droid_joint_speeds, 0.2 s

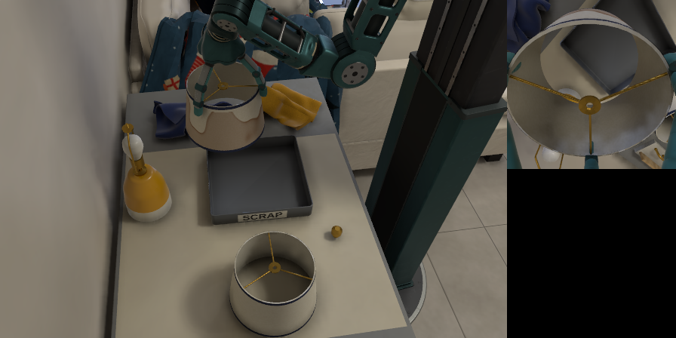R joints 8 7 120 -40 -108 -127, 394 -112 283, 0 0 -100, -16 99 0, 148, tips 0 -90 148, 76 44 150, -75 44 150. Torso joints 844. Base. Camera 544 673 921, -18 -64 -75, -96 27 0

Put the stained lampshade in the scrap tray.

[-0.37, -0.58, -0.19, -0.09, 0.13, 1.11, 0.02, 0.000, 0.006, 0.001, 0.005, 0.000, 0.000, 0.000, 0.000, 0.000, 0.000, 0.000, 0.000, 0.00]
